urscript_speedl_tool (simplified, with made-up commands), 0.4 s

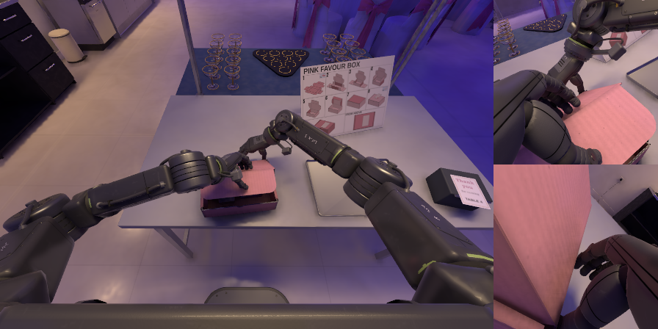R 23 571 447, -7 100 0, -100 -7 -2, 62, tips 13 2 104, 18 77 106, 4 77 106, -10 77 102, -23 78 90. L 1 451 298, 49 87 -4, -13 3 -99, 53, tips 12 -6 104, 18 -72 105, 4 -72 105, -10 -73 102, -23 -74 92. Base. Head 0 53. Camera 1414, 0 80 60, 100 0 0

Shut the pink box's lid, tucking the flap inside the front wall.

right: speedl(in_tool([0.000, 0.000, 0.000, 0.00, 0.00, 0.00]), a=5)
right: rq_move(58)
right: set_thumb([0.000, 0.000, 0.000])
right: set_index([0.000, 0.000, 0.000])
right: set_middle([0.000, 0.000, 0.000])
right: set_ring([0.000, 0.000, 0.000])
right: set_little([0.000, 0.000, 0.000])
left: speedl(in_tool([-0.011, 0.005, 0.022, 0.43, -0.12, 0.26]), a=5)
left: rq_move(89)
left: set_thumb([0.000, 0.000, 0.000])
left: set_index([0.000, 0.000, 0.000])
left: set_middle([-0.003, -0.002, 0.000])
left: set_ring([0.000, 0.000, 0.000])
left: set_little([0.000, 0.000, 0.000])
set_base([0.000, 0.000, 0.000])
set_head([0.00, 0.00])
